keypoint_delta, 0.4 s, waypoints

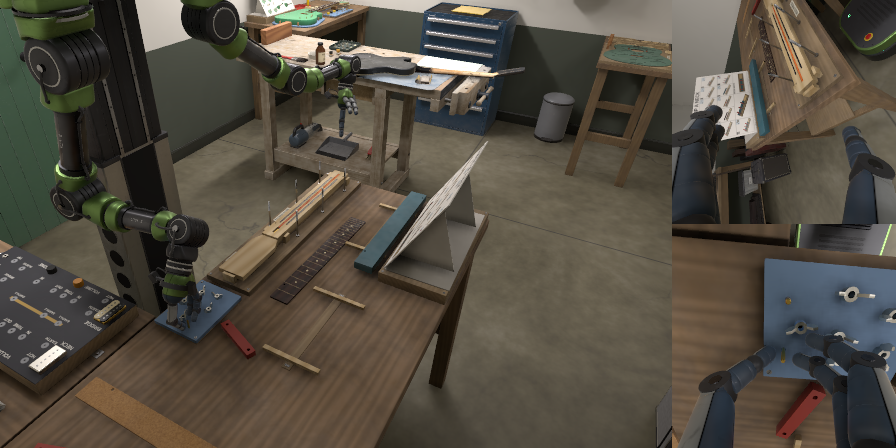R -359 890 849, 0 100 -1, 32 1 95, 24, tips 0 -18 146, 12 31 147, -12 16 146. L 56 738 1747, 7 52 -85, -27 83 49, 126, tips 0 75 145, 12 -74 147, -12 -74 147. Base. Camera 1787, 1 57 82, 100 -2 0

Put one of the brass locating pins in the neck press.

R500500500503500509497500491t500507499i500500500m500492497 L500500500 B500500500
